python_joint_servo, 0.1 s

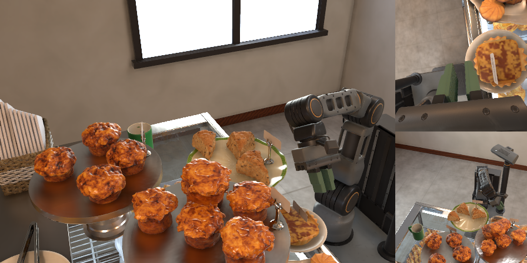R joints -20 -17 94 34 89 114, 308 200 117, 1 59 -81, 100 -1 0, 15. Torso joints 503. Camera 824 757 711, -29 -81 -52, -93 36 -4
arm.servo_j([-0.344, -0.299, 1.641, 0.587, 1.551, 1.987])
arm.gripper.move(0.015)
torso.move(0.503)

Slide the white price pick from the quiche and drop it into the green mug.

arm.servo_j([-0.342, -0.219, 1.578, 0.594, 1.550, 1.986])
